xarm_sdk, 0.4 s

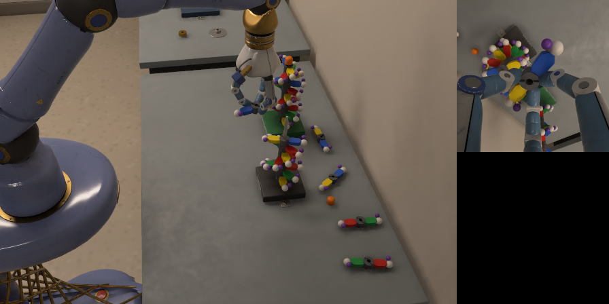R 563 89 1044, -1 -4 -100, -38 92 -3, 16, tips 0 -23 146, 13 8 145, -9 5 144. Base. Camera 380 -711 1675, 11 72 -69, 99 -15 0
arm.set_servo_cartesian([562.6, 88.5, 1043.8, -178.3, -1.5, -157.7])
arm.set_gripper_position(97)
arm.move_thumb(0.0, -22.6, 146.1)
arm.move_index(13.0, 7.8, 144.6)
arm.move_middle(-9.0, 5.3, 144.0)
base.move(0.0, 0.0, 0.0)

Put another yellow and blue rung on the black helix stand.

arm.set_servo_cartesian([612.0, 81.6, 1045.4, -177.8, -1.6, -155.3])
arm.set_gripper_position(10)
arm.move_thumb(0.0, -11.2, 141.1)
arm.move_index(5.6, -2.6, 139.0)
arm.move_middle(-6.7, 0.7, 142.0)
base.move(0.0, 0.1, 0.0)
